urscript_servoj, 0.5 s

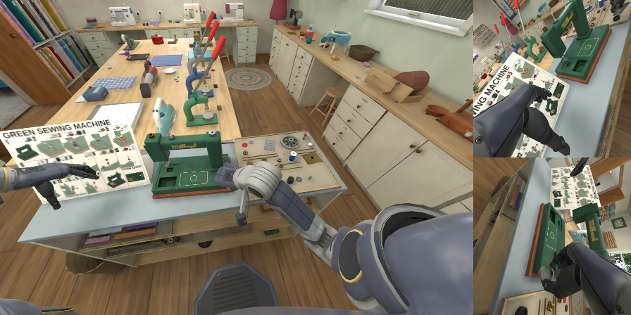R joints 37 23 -71 126 14 -89 -21, 405 -53 121, 36 -22 -91, 50 86 -1, 15, tips 15 26 124, 15 67 125, 6 45 63, -10 42 56, -22 42 51. L joints 79 61 -53 84 81 -93 -45, 448 435 174, 0 0 -100, -79 62 0, 96, tips 15 12 123, 21 -106 124, 4 -106 125, -13 -107 122, -28 -104 102. Torso joints 648. Base. Head -11 50. Camera 109 -14 625, 63 -13 -76, -20 -98 0
servoj([0.6468, 0.4051, -1.2467, 2.2028, 0.2455, -1.5540, -0.3660]) # right
rq_move(215) # right
set_thumb([0.015, 0.026, 0.124]) # right
set_index([0.015, 0.067, 0.125]) # right
set_middle([0.006, 0.045, 0.063]) # right
set_ring([-0.010, 0.042, 0.056]) # right
set_little([-0.022, 0.042, 0.051]) # right
servoj([1.3851, 1.0563, -0.9244, 1.4697, 1.4108, -1.6261, -0.7861]) # left
rq_move(0) # left
set_thumb([0.015, 0.012, 0.123]) # left
set_index([0.021, -0.106, 0.124]) # left
set_middle([0.004, -0.106, 0.125]) # left
set_ring([-0.013, -0.107, 0.122]) # left
set_little([-0.028, -0.104, 0.102]) # left
set_torso([0.648])
set_base([0.000, 0.000, 0.0000])
set_head([-0.1998, 0.8687])

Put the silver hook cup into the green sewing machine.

servoj([0.1064, 0.6565, -1.1015, 1.8919, 0.1894, -1.5043, -0.0305]) # right
rq_move(255) # right
set_thumb([0.016, 0.041, 0.120]) # right
set_index([0.017, 0.055, 0.122]) # right
set_ring([-0.010, 0.044, 0.056]) # right
set_little([-0.022, 0.042, 0.050]) # right
servoj([1.3862, 1.0561, -0.9238, 1.4714, 1.4115, -1.6271, -0.7853]) # left
set_base([0.000, 0.000, 0.0002])
